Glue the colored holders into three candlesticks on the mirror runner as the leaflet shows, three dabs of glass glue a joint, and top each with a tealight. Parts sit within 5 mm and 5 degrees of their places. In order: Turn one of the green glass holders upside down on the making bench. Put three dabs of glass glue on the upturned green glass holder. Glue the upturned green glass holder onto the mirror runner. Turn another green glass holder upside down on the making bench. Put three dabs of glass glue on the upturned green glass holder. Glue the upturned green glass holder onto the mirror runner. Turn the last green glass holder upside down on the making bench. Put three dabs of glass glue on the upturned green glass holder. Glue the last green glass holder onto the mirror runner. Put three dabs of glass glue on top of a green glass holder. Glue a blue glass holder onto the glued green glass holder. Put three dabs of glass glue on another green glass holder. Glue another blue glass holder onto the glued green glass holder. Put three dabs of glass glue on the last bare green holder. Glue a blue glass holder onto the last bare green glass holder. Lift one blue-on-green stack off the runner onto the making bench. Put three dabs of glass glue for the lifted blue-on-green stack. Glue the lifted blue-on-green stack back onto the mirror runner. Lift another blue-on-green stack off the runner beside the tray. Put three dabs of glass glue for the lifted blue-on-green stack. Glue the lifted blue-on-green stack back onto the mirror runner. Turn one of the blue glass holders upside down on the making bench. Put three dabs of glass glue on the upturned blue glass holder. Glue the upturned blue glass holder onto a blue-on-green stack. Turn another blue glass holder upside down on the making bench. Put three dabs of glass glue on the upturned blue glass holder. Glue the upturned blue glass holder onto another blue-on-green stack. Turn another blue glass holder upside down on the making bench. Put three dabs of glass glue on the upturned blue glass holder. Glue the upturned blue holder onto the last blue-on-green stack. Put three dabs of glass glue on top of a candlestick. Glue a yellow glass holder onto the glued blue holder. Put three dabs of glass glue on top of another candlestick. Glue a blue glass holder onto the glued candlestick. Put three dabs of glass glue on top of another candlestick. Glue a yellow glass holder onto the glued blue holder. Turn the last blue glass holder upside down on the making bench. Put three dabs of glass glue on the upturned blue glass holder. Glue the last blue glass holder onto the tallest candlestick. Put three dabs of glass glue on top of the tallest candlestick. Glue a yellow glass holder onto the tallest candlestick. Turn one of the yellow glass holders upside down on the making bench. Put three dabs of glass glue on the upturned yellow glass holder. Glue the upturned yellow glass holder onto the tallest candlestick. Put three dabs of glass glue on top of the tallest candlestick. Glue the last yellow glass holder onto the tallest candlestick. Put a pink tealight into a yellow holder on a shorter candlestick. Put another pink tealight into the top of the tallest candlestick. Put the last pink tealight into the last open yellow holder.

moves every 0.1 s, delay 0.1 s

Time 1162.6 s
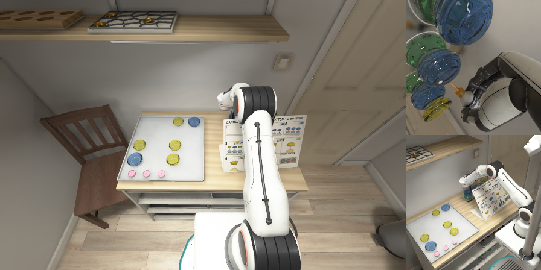C549 R588665459598517509483550585027t522541677i533589678m509590678r485561580l468559573e536572344 E500550

R497499501r500499501
R499499500500499501500t500507499r500499501l501500501
R500499499
hold
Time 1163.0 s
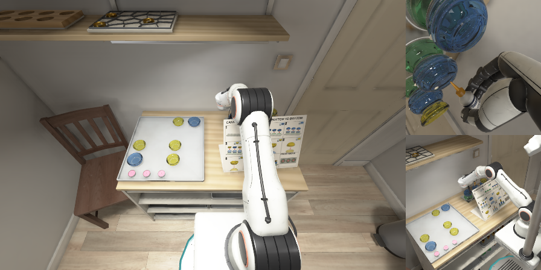C549 R586665461598518510483550585028t522541677i534589678m509590678r485560582l469558574e535573345 E500550

Rt500509498i499496499r500500501l501500501
Rt501513497i499494499m500494498l501500500
Rt501515496i499493498m500493497r500501498l500500499
Rl500501498
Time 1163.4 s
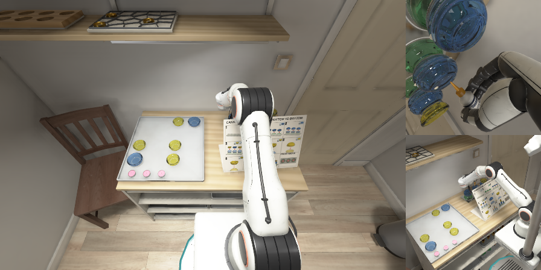C549 R586665461598518510482549585027t522541677i534589678m509590678r486560583l469558575e535573345 E500550

Rr500501497l500501498
hold
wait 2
R500499499
R499500498
